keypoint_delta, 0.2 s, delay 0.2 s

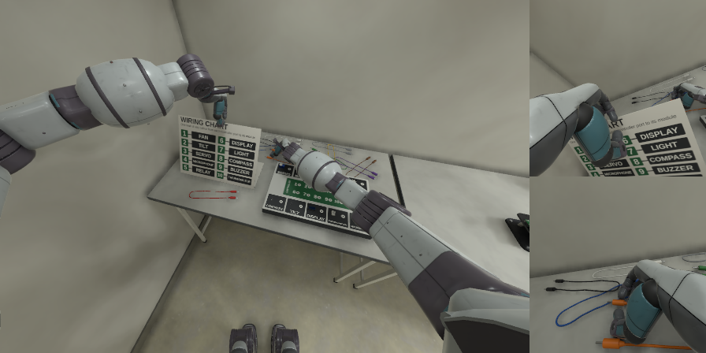R 55 736 799, -56 75 34, 52 0 85, 11, tips 22 35 134, 26 80 135, 9 54 93. L -175 430 648, 0 100 0, 0 0 -100, 9, tips 24 -37 133, 26 -80 135, 8 -54 93. Base. Head 0 51. Camera 740, 0 78 63, 100 0 0

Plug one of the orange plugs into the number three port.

R498503496498500496502500504t500499500i500500501 L500501501500501495500501504t500500500i500500500m500500500 B500500500 E500499
